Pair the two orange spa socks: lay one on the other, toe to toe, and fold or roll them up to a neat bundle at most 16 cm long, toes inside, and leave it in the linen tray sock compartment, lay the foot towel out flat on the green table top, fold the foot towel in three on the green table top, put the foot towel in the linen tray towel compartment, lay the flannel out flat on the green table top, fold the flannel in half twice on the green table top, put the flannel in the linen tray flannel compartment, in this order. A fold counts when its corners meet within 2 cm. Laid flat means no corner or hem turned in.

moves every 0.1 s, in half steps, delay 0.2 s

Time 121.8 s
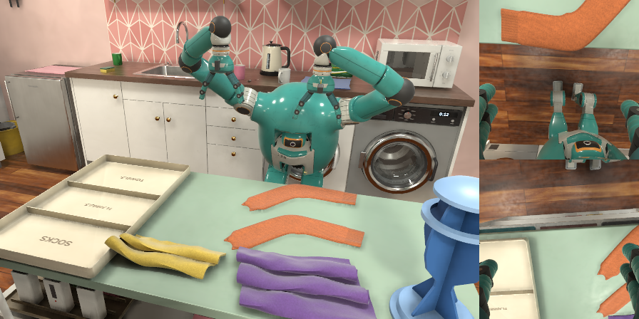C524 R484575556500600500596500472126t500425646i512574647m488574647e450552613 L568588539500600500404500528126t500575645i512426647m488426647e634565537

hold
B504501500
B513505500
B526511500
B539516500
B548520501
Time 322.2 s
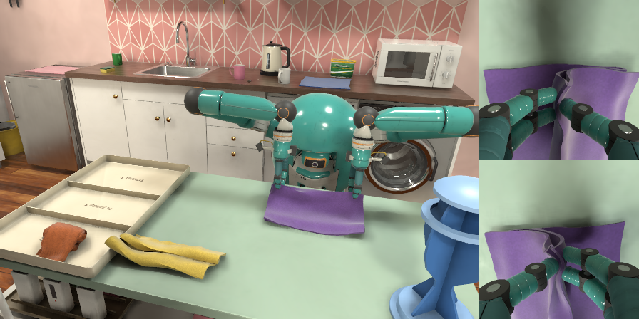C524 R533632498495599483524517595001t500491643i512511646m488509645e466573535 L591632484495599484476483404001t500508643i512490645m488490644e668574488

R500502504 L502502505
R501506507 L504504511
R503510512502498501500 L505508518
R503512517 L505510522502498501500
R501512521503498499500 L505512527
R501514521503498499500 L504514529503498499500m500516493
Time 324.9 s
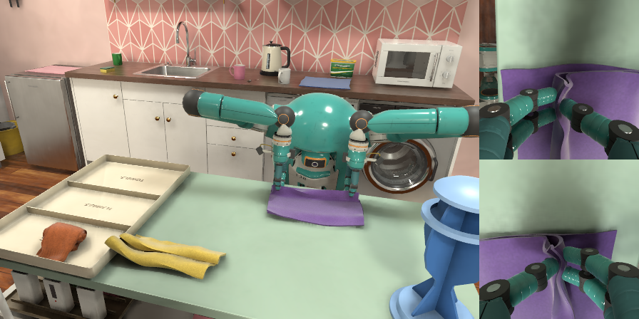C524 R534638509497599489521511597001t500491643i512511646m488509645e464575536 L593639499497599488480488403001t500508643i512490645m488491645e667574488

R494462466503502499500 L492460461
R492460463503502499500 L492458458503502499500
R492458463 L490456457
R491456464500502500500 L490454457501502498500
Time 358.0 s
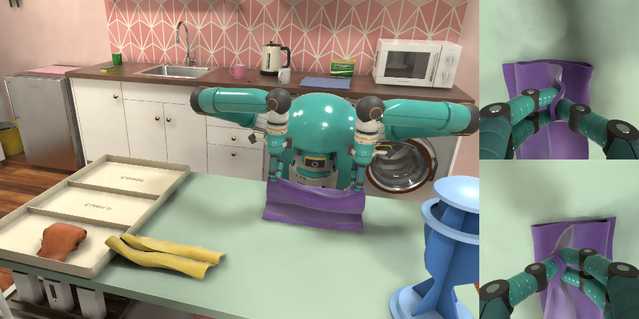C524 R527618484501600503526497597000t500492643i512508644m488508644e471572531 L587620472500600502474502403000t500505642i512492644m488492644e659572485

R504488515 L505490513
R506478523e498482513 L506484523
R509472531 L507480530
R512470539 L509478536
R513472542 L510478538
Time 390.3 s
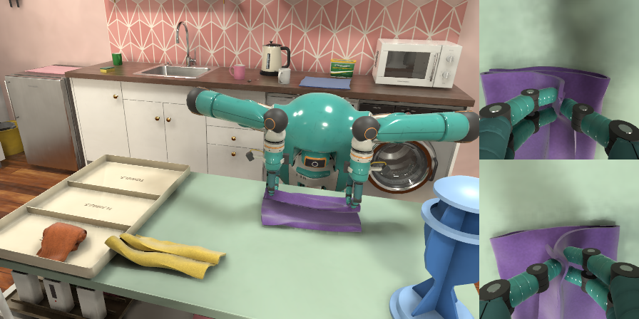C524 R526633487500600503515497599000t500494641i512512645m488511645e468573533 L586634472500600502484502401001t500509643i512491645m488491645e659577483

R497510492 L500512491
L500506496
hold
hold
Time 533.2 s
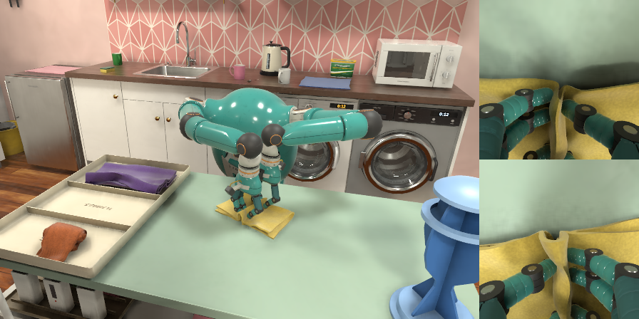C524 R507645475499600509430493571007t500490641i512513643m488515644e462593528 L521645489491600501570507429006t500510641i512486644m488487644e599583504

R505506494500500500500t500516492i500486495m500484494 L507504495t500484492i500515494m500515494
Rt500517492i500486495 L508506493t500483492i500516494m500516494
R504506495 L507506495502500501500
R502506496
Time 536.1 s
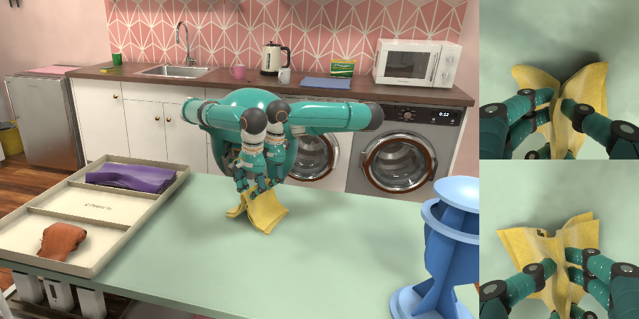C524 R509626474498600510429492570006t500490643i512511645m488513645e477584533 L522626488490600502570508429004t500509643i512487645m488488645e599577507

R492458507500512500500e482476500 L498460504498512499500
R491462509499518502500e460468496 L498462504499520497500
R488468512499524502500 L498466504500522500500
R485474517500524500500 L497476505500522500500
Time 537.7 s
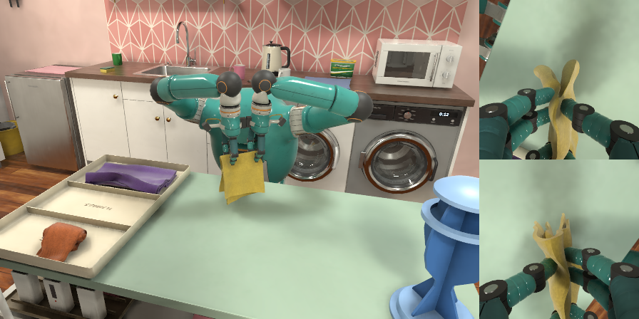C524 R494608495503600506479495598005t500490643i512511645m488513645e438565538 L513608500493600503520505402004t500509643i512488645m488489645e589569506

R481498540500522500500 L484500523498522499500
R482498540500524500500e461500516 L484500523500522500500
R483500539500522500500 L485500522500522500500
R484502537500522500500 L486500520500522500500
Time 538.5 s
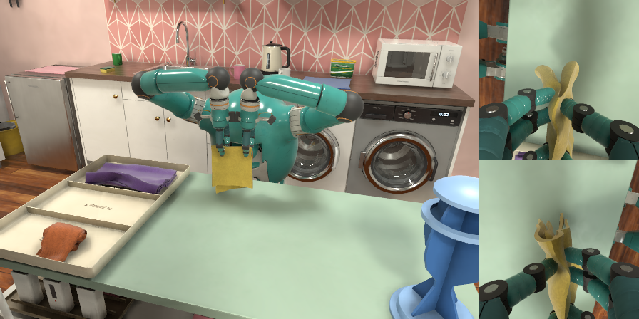C524 R487608511505600503512497599005t500491643i512512645m488513645e421562546 L506608509495600504487503401003t500509643i512488645m488490645e582568504

R491502522500514500500t500519490 L489502514500514500500
R492500521500512500500 L491500513500512500500
R493500519500510500500 L494500513500510500500
R492500516500508500500m500482492 L495502511500508500500
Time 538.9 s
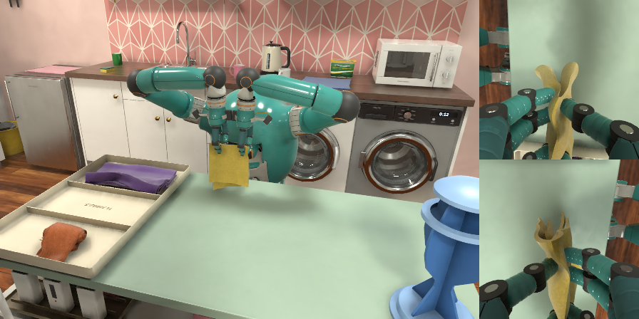C524 R485608517506600502522497597004t500491643i512512645m488513645e416561549 L504609512495600504477503403003t500509643i512488645m488490645e579568503

R494502513500508500500 L496502509500508500500
R497502510500506500500 L496500505500506500500
hold
R499500502 L499500502
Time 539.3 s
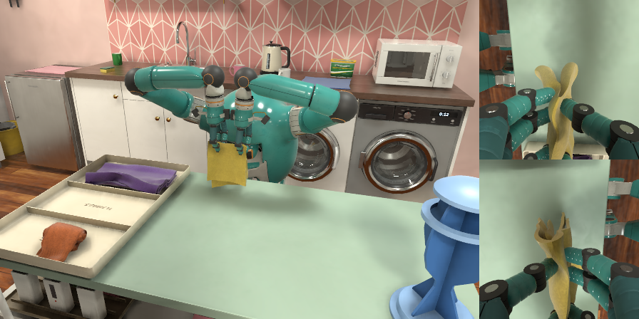C524 R483609520506600501528497596004t500491643i512512645m488513645e413561551 L503609515496600504471503404003t500509643i512488645m488490645e577568503

hold
hold
hold
hold
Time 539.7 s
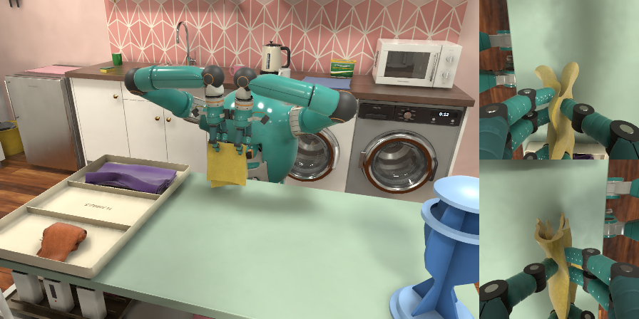C524 R483609520506600501529497596004t500491643i512512645m488513645e413561552 L502609515496600504470503405003t500509643i512488645m488490645e577568502

hold
hold
hold
hold
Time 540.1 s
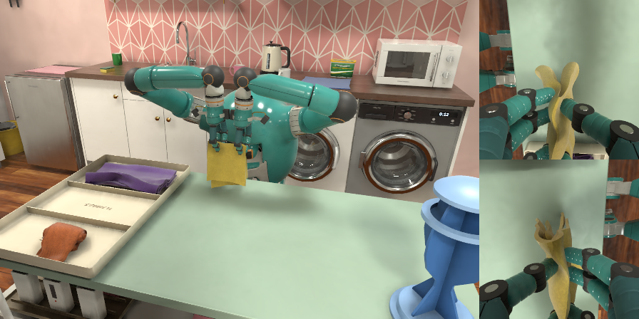C524 R483609520506600501529497596004t500491643i512512645m488513645e413561552 L502609515496600504470503404003t500509643i512488645m488490645e577568502

hold
R500498496497502501500 L498498495497500501500
R498498490495502502500 L497498488495500502500
R495496487492500503500 L495496482492500503500
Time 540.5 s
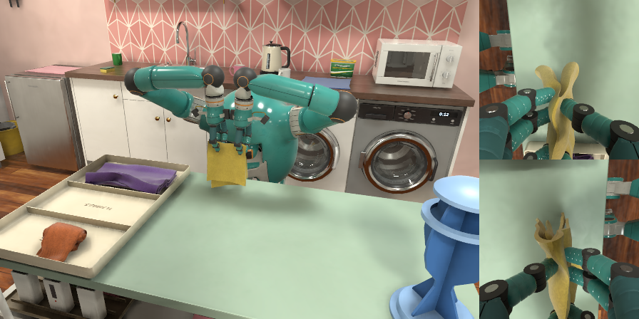C524 R483609520506600501529497596004t500491643i512512645m488513645e413561552 L502609515496600504471502404003t500509643i512488645m488490645e577568502

R494496481490500502500 L494494479490500502500
R493494474488502503500i500483493 L493492474488500503500
R491494469487502505500 L491494469487500505500e503490504
R491494464484502506500 L491494464484500506500
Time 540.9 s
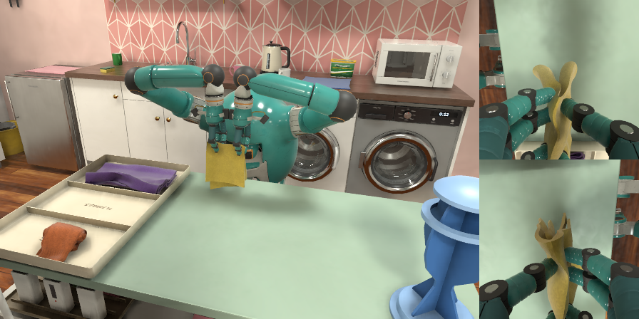C524 R482608516504600495529504596004t500491643i512512645m488513645e413560552 L501608510494600498471496404003t500509643i512488645m488490645e576568503

R490496462481502506500 L492494463481500506500
R490498462481500506500t500520489 L492498463481500506500m500516493
R490498462481500506500 L492498463481500506500
R492500463482502505500 L492500463481500506500t500480489
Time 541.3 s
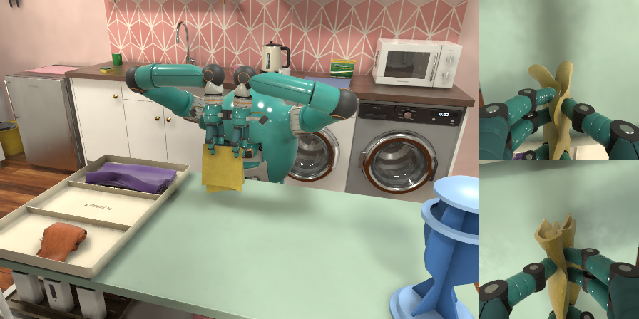C524 R480607508500598483530517594004t500490643i512511645m488512645e414559552 L499607502490598486471483406003t500510643i512489645m488490645e577567503

R492500463482502505500 L492500463481498506500
R490500462481502506500 L492500463481498506500m500516493
R490500462481500506500 L492500463482500505500
R492502463481500506500 L492502463482500505500
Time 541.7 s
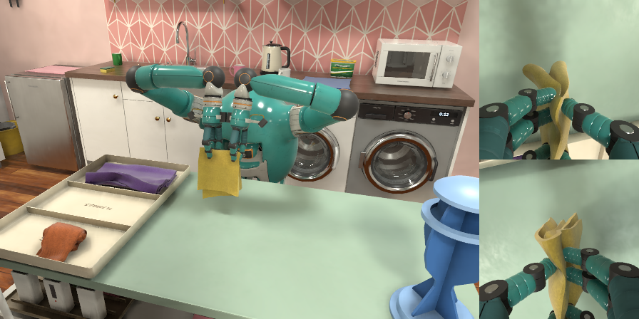C524 R478606500496595470530530591004t500490643i512510645m488512645e414559552 L497606494486595472473469409003t500510643i512489645m488491645e578567503

R492504463481502506500 L492506463481500506500
R492506463482502505500 L492508463481498506500i500516493
R492508463482502505500 L492506463481498506500
R491510464482500505500 L491508464482500505500
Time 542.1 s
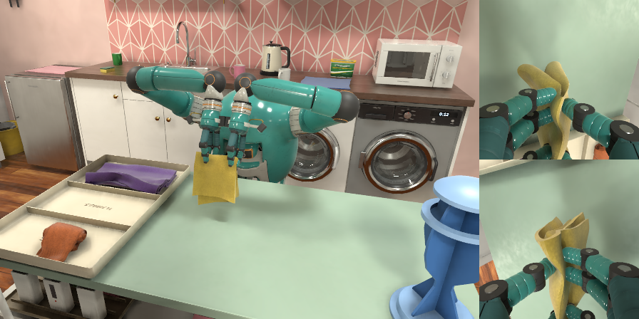C524 R476607491491590457528543586004t500489644i512510645m488511645e415559551 L495607485482590460475456413003t500510643i512490645m488491645e578568503

R492510467484500506500e503502499 L491510469484500506500
R492508471487502505500 L493508474487500505500e504504500
R494506477488502503500 L495506478489500504500
R495506482490500502500t500522488 L495504482491500505500
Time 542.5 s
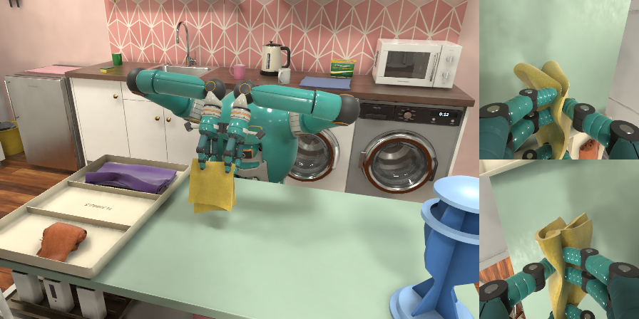C524 R474609483488584447527554580004t500489644i512510645m488511644e415560550 L493609478480584449478446419003t500511644i512490644m488491645e579571502

R495506487495500502500 L497506488494500504500
R496502494496500503500 L499502493
R498500499
R500500500
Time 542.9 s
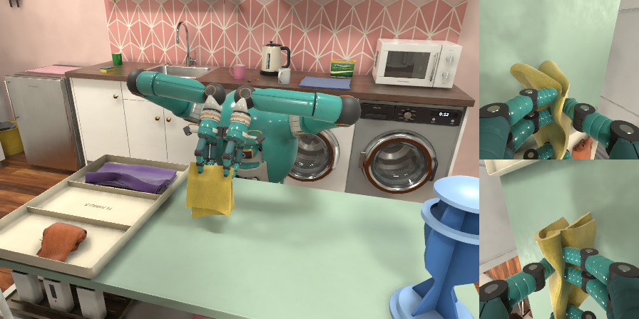C524 R474610479487581442527559576004t500489644i512510645m488511644e416561549 L492610474478580445479441422003t500511644i512490644m488491645e579571502

hold
hold
hold
hold
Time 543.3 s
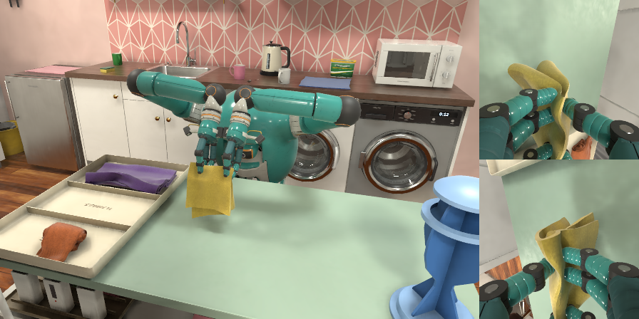C524 R473610479486580442526559576004t500489644i512510645m488511644e416561549 L492610474478580445479441422003t500511644i512490644m488491645e579571502

hold
hold
hold
hold
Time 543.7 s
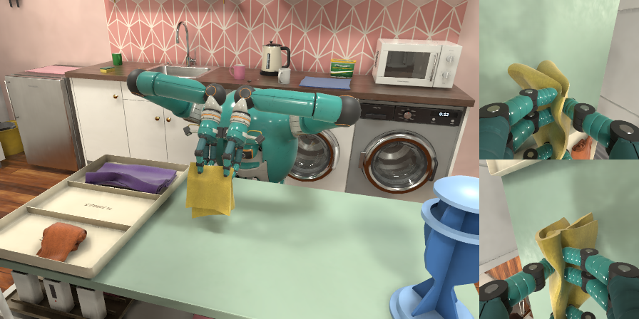C524 R474610479486580442526559576004t500489644i512510645m488511644e416561549 L492610474478580445479441422003t500511644i512490644m488491645e579571502

hold
hold
hold
L500500500498500499500
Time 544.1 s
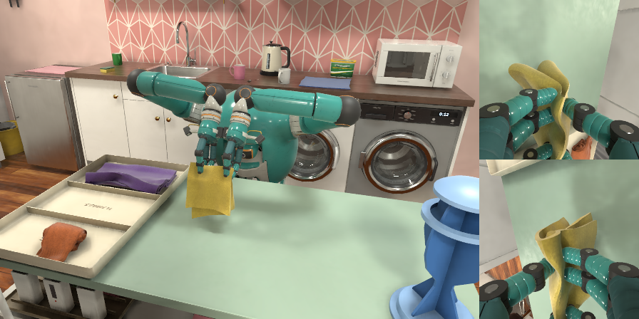C524 R474610479486580442526559576004t500489644i512510645m488511644e416561549 L492610474478580445479441422003t500511644i512490644m488491645e579571502

hold
hold
Lt500478488
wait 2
R500500504 L501500503
R501502507 L503502508
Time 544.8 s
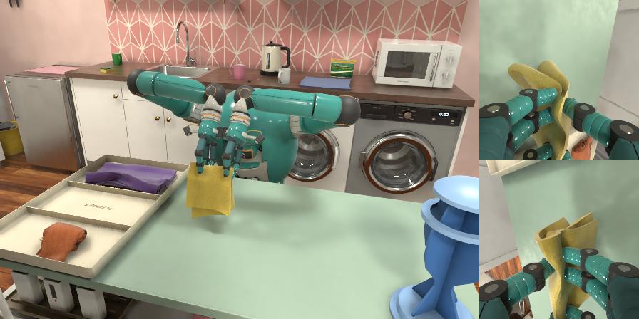C524 R474610479486580442526559576004t500489644i512510645m488511644e416561549 L492610474478580444479440423003t500511644i512490644m488491645e579571502

R503502512 L504504511
R504504515 L505506513
R505506518 L506506516
R506508519 L506506519
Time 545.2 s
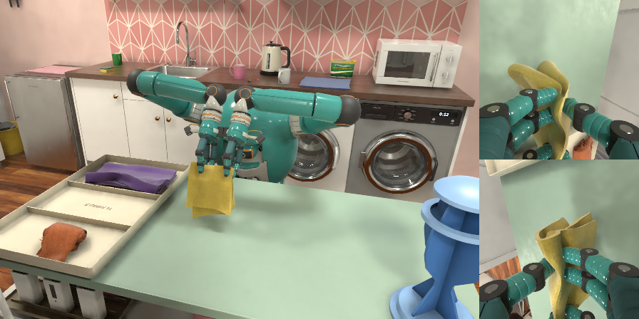C524 R474610481486580442526559576004t500489644i512510645m488511644e415561549 L493611476478580444479440423003t500511644i512490644m488491645e579571502

R507510521501500498500 L507508521503500499500
R507512526 L508510524
R507516528 L509514527
R509518527 L509518527
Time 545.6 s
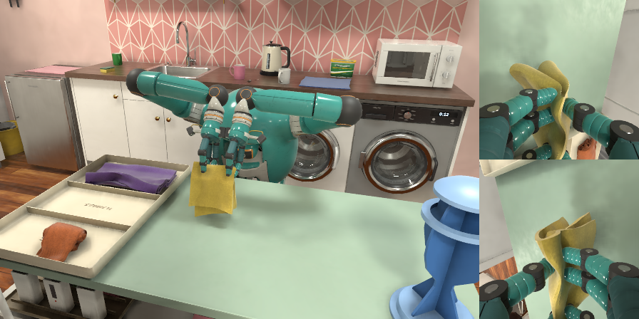C524 R475612486487581442526559576004t500489644i512510645m488511644e415561550 L494612480478581445479441422003t500511644i512490644m488491645e580571502

R509520527502500501500 L509520527
R508520529 L507520526e504498502
R507522526e502496501 L507522526
R506524525 L507524526
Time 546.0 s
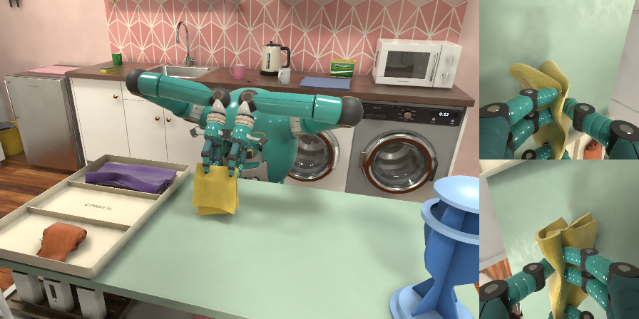C524 R477616492487581443526559577004t500489644i512510645m488511644e415561550 L496616486478581445479441422003t500511644i512490644m488491645e581572502

R507524526 L506526523503500499500
R508526524503500499500 L507528521
R506524523 L506526523
R505524522 L506522523
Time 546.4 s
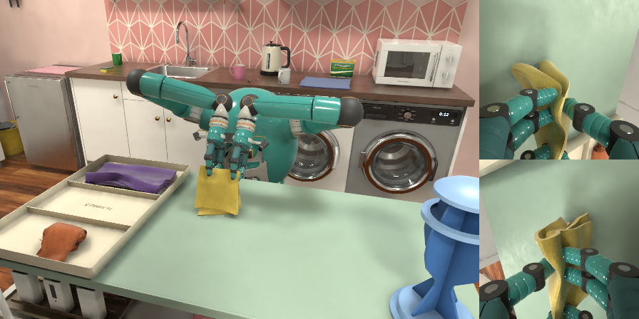C524 R479621497487581443526559577004t500489644i512510645m488511644e415561550 L497621491478581446479442422003t500511644i512490644m488491645e581572502

R506524521 L508522524
R507526521 L509526522
R509528522 L509528522
R509526522 L509526522
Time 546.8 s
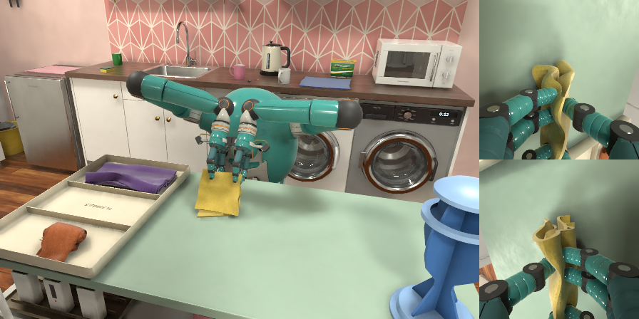C524 R480627502487581443526558577004t500489644i512510645m488511644e415563548 L499627496478581446479442422003t500511644i512490644m488491645e581574501

R507526521e510502494 L509526522503500499500
R506526521503500499500 L508528520e495506497
R506524519 L506526519
R505524518 L506524519
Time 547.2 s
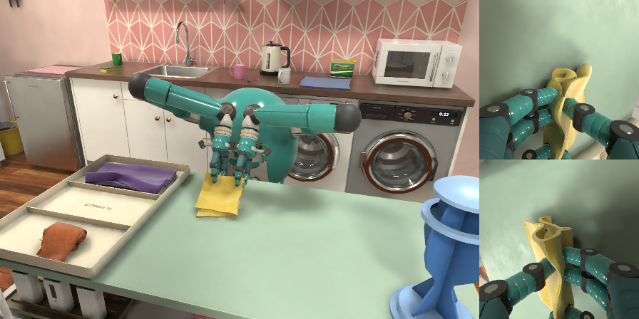C524 R482633507487582444526558577004t500489644i512510645m488511644e417564546 L501633501479582447478443421003t500511644i512490644m488491645e580576500

R505522518 L507522517
R504518515 L505516513
R503516512 L503514512m500516493e491524491
R502514510 L502512510e490554484
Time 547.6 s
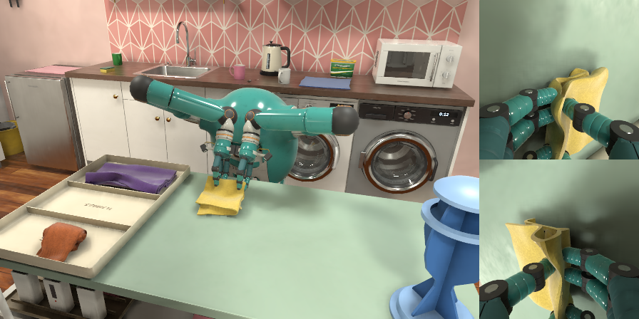C524 R483637511488582444527557578004t500489644i512510645m488511644e419565545 L502638505479582447478443421003t500511644i512490644m488491645e578578499

R503510508e502504496 L497510510498502499500i500516493e482606473
R502506505 L502508505500500500500e477648475
R501504503 L504506500e486614489
hold
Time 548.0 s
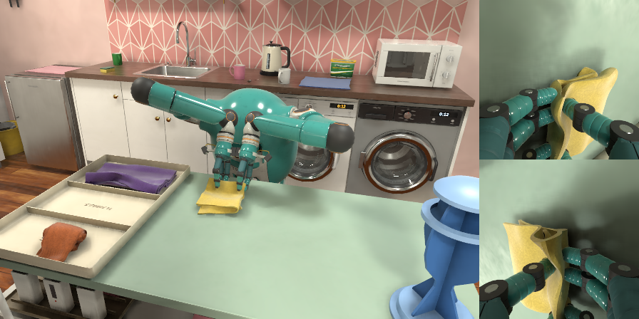C524 R484640513488582444527557578004t500489644i512510645m488511644e420567543 L502640507479582447477443421003t500511644i512490644m488491645e576590495

hold
hold
hold
R498494499 L501494498
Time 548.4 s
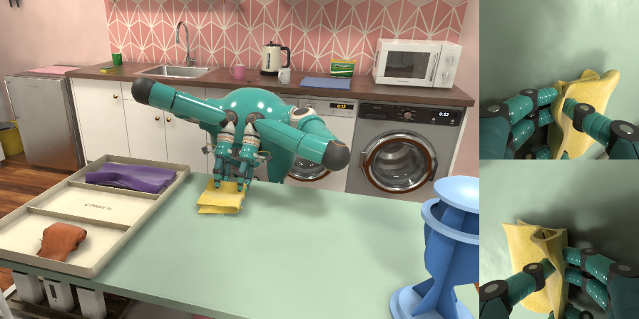C524 R484640513488582444527557578004t500489644i512510645m488511644e421567543 L503640507479582447478443421003t500511644i512490644m488491645e574605494

R499488497 L499488497e504480500
R498484495 L498484495
R497480492497500501500 L499482493e505468504
R496476489 L496476489497500501500e509456504
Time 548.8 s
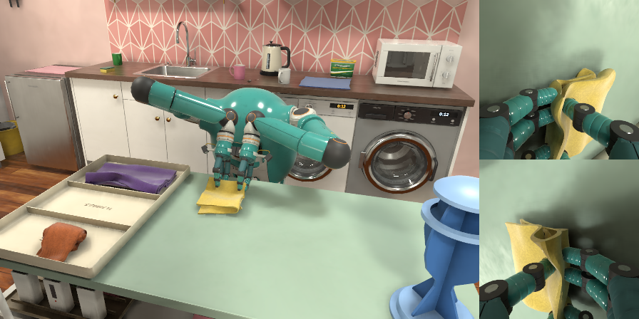C524 R484639513488582445527557578004t500489644i512510645m488511644e420566544 L502639507479582447478443421003t500511644i512490644m488491645e574603494

R495472487 L495472487e510450507
R495468482497502501500 L494468484497500501500e513450506
R494464479 L494464481497500501500e513450511
R493462479496500500500 L494462479495500502500
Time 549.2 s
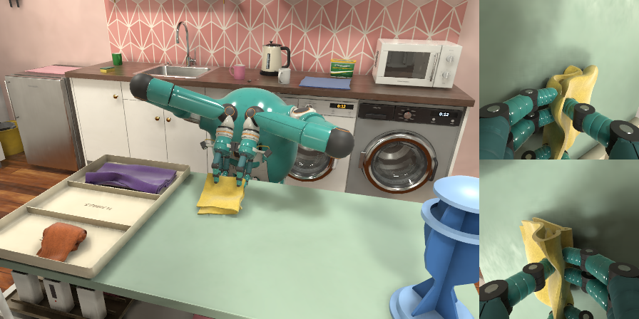C524 R483634510487582444527558577004t500489644i512510645m488511644e419564545 L502633504479581446479442421003t500511644i512490644m488491645e576595495

R491462478495500502500 L494464477
R489462477495500502500 L493462474497500501500
R490462475 L493462472496500503500
R490464475497500501500e488506501 L492460471495500502500
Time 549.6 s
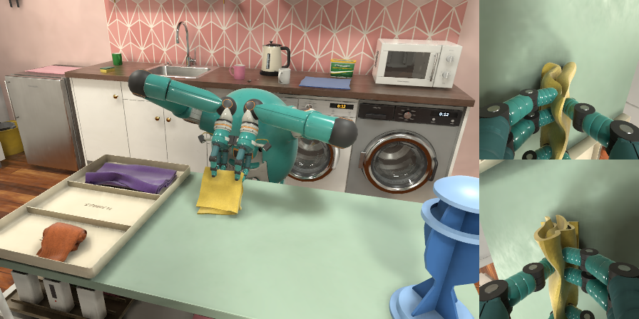C524 R481625505486580441526560575004t500489644i512510645m488511644e417562548 L500625499478580444479440423003t500511644i512490644m488491645e578587496

R489466472495500502500 L492464471
R489468468 L491468469496500500500
R489472468495502502500 L489474468495500502500
R488474465 L488474465
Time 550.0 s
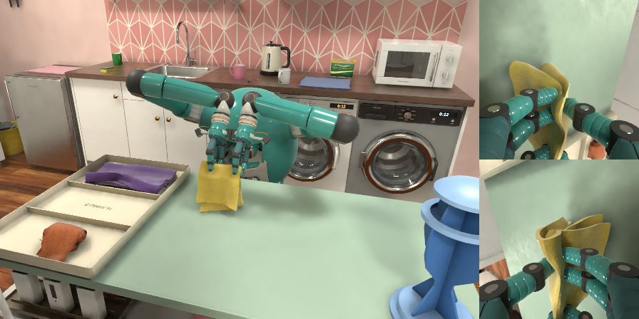C524 R479618499486578439526562574004t500489644i512510645m488511644e415562549 L498617493477578442479438424003t500511644i512490644m488491645e579584497

R487476463496500503500 L489478463496500503500
R486480460 L487480463495500502500
R487482458496500500500 L488482461
R485486457496500500500 L487486458496500500500e497494501
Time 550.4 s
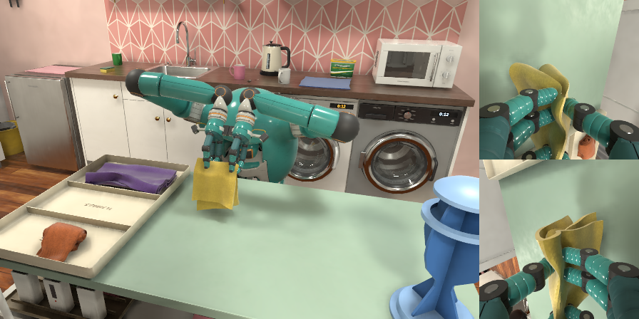C524 R477612491485576437525564572004t500489644i512510645m488511644e414561550 L496612485476576440480436426003t500511644i512491644m488492645e579583498

R487490458495500502500 L487492458495500502500
R489496459495500502500 L488496461
R488500461 L490502462497500501500
R489500463496500500500 L489502463495498502500
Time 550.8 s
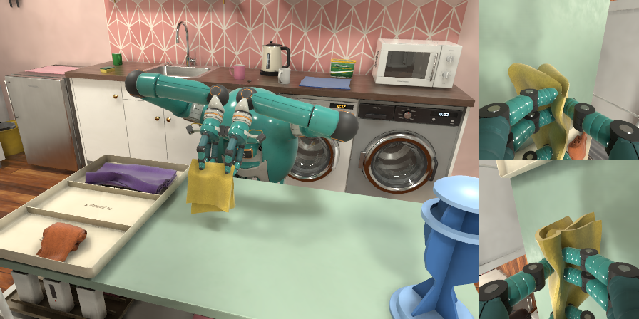C524 R474609482484575435525566571004t500489644i512510645m488511644e414562549 L493609476476574438481433428003t500511644i512491644m488492645e578582498

R492502467 L489504468
R493504474497500501500 L493504474497500501500
R494504479497500501500 L494504479
R496504485 L494504484497500501500
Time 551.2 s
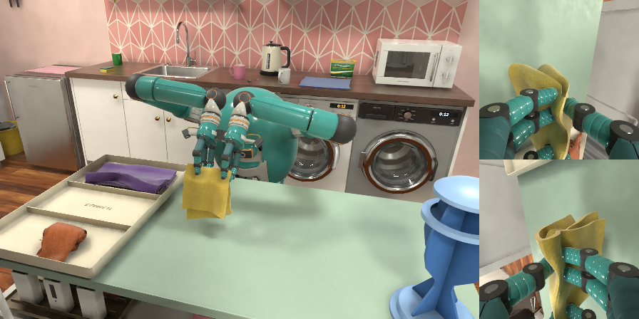C524 R472610474484573434525568569004t500489644i512510644m488510644e415565547 L491610469476573436482432429003t500511644i512491644m488492645e577584497

R497504488 L495504487
R497504492
hold
hold
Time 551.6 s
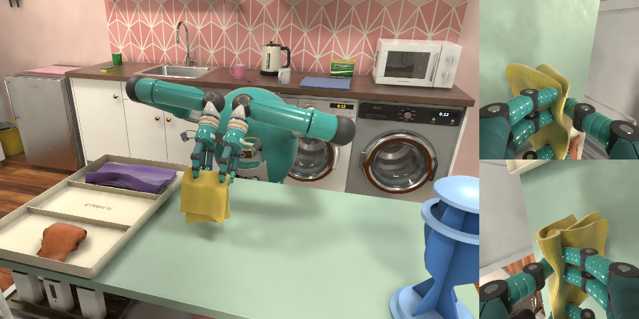C524 R471611471484573433524568569004t500489644i512510644m488510644e415566546 L490611465476572435482431430003t500511644i512491644m488492645e576585497

hold
hold
hold
hold
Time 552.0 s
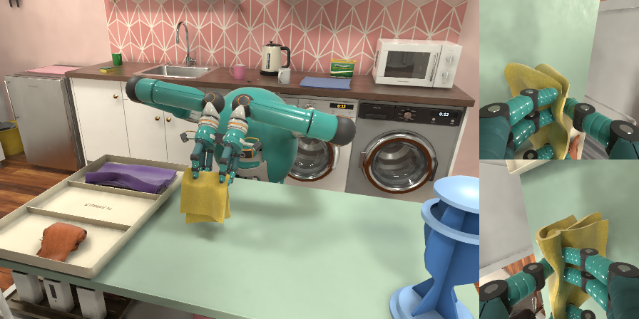C524 R471611471484573433524568569004t500489644i512510644m488510644e415566546 L490611466476572435482431430003t500511644i512491644m488492645e576585496

hold
hold
hold
hold
